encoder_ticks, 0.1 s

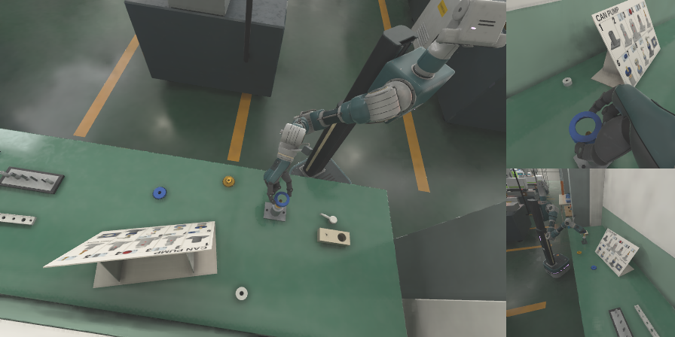R joints -36 13 94 127 54 -77 53, 120 -601 963, 68 -5 -73, -8 -100 0, 31, tips 15 16 125, 15 79 125, 6 45 63, -10 42 56, -22 42 51. Torso joints 659. Base. Camera 294 -904 1753, -36 31 -88, 53 84 8
1636,2199,3123,3491,2661,1173,2650,31,15,16,125,15,79,125,6,45,63,-10,42,56,-22,42,51,659,0,0,2048

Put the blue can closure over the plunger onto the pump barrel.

1642,2185,3113,3487,2654,1188,2636,16,15,24,124,15,71,124,6,44,63,-11,42,56,-21,42,51,659,0,0,2048
